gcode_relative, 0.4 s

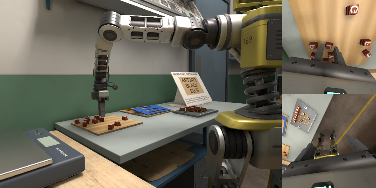R 382 -129 374, 0 0 -100, 0 -100 0, 110. L 248 625 47, 0 0 -100, -87 -49 0, 32. Base. Camera -623 392 227, 99 4 -9, 4 -100 -2

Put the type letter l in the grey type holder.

T2 G91 G1 X0.4 Y0.4 Z-13.3 A0.0 B0.0 C0.0 S9.9
